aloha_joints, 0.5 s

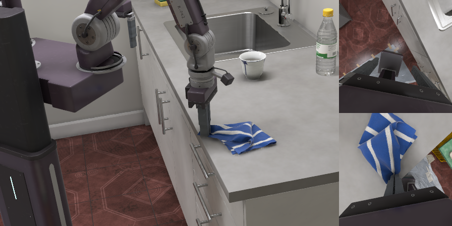R joints 83 37 123 0 21 -5, 100 -503 14, 0 0 -100, -98 -21 0, 2. L joints -37 24 109 0 47 37, 343 -23 128, 0 0 -100, 0 -100 0, 110. Torso joints 733. Camera -1067 -1239 787, 72 53 -46, 55 -83 -9
[-0.638, 0.419, 1.909, 0.000, 0.816, 0.638, 1.00, 1.447, 0.640, 2.143, 0.005, 0.359, -0.091, 0.02, 0.733]

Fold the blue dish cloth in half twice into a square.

[-0.636, 0.417, 1.910, 0.001, 0.815, 0.636, 1.00, 1.444, 0.562, 2.079, -0.009, 0.496, -0.212, 0.00, 0.733]
